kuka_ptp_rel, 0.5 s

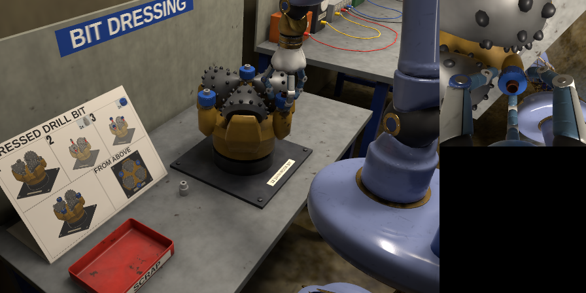R joints 42 7 20 122 -3 52 156, 383 -137 263, 0 1 -100, -100 -5 0, 59, tips 0 -37 147, 33 19 147, -33 19 147. Torso joints 517. Base. Camera 65 785 758, 41 -72 -56, -87 -49 0

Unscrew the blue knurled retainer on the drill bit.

PTP_REL {A1 -19.54, A2 -0.15, A3 -20.46, A4 -0.20, A5 2.65, A6 0.26, A7 13.16}
